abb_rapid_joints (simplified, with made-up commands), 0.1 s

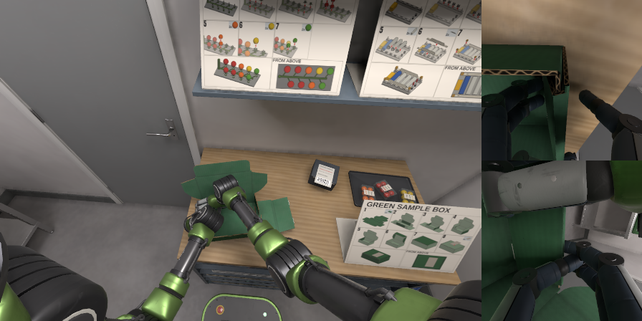R joints -38 23 58 6 -72 -68, 475 213 954, -12 74 -66, -23 63 74, 0, tips 0 16 133, 12 7 146, -12 6 145. L joints -17 -11 95 -38 -90 -60, 413 198 909, 22 -3 -97, -11 99 -5, 44, tips 0 31 145, 12 -31 147, -12 -29 147. Torso joints 835. Base. Head 5 53. Camera 102 5 1832, 60 5 -80, 8 -100 0
T_ROB_R: MoveAbsJ [-37.7,22.8,57.9,5.5,-72.2,-68.0], v10, fine, tool0;
T_ROB_R: g_MoveTo 0.0;
T_ROB_R: Set_thumb [0.0,15.9,133.2];
T_ROB_R: Set_index [11.5,7.3,145.8];
T_ROB_R: Set_middle [-11.5,5.6,145.4];
T_ROB_L: MoveAbsJ [-16.6,-10.8,95.0,-38.4,-89.9,-60.3], v10, fine, tool0;
T_ROB_L: g_MoveTo 43.8;
T_ROB_L: Set_thumb [0.0,30.8,145.5];
T_ROB_L: Set_index [11.5,-30.9,146.9];
T_ROB_L: Set_middle [-11.5,-29.3,146.5];
Set_torso [834.6];
Set_base [0.0,0.0,0.0];
Set_head [4.8,53.3];

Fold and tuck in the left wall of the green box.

T_ROB_R: MoveAbsJ [-37.8,23.3,55.2,5.4,-70.8,-68.0], v150, fine, tool0;
T_ROB_R: Set_thumb [0.0,16.1,133.6];
T_ROB_R: Set_index [11.5,-11.9,136.5];
T_ROB_R: Set_middle [-11.5,-11.8,136.8];
T_ROB_L: MoveAbsJ [-12.1,-10.8,97.5,-31.8,-89.6,-63.8], v300, fine, tool0;
T_ROB_L: g_MoveTo 29.4;
T_ROB_L: Set_thumb [0.0,19.4,145.4];
T_ROB_L: Set_index [11.5,-31.3,146.8];
T_ROB_L: Set_middle [-11.5,-17.9,146.5];
Set_torso [833.6];
